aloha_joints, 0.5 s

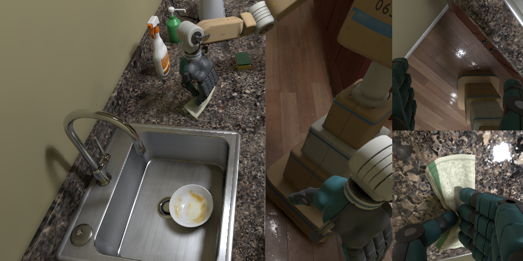R joints 29 33 75 -145 106 61, 545 -425 923, -2 4 -100, -50 87 5, 0, tips 0 -13 177, 43 13 183, 14 13 183, -14 13 183, -43 13 183. L joints 53 15 64 18 -115 99, 652 242 1037, 0 0 -100, 0 -100 0, 156, tips 0 97 180, 43 -93 183, 14 -93 183, -14 -93 183, -43 -93 183. Torso joints 629. Camera 974 258 1650, -32 -56 -77, -81 58 -8
[0.924, 0.265, 1.116, 0.307, -2.005, 1.735, 1.00, 0.000, 0.097, 0.180, 0.043, -0.093, 0.183, 0.014, -0.093, 0.183, -0.014, -0.093, 0.183, -0.043, -0.093, 0.183, 0.501, 0.585, 1.317, -2.532, 1.850, 1.067, 0.00, 0.000, -0.013, 0.177, 0.043, 0.013, 0.183, 0.014, 0.013, 0.183, -0.014, 0.013, 0.183, -0.043, 0.013, 0.183, 0.629]

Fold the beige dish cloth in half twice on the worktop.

[0.924, 0.265, 1.116, 0.307, -2.004, 1.735, 1.00, 0.000, 0.097, 0.180, 0.043, -0.093, 0.183, 0.014, -0.093, 0.183, -0.014, -0.093, 0.183, -0.043, -0.093, 0.183, 0.484, 0.573, 1.349, -2.538, 1.858, 1.082, 0.00, 0.000, 0.001, 0.171, 0.043, 0.007, 0.180, 0.014, 0.007, 0.180, -0.014, 0.007, 0.180, -0.043, 0.006, 0.180, 0.629]
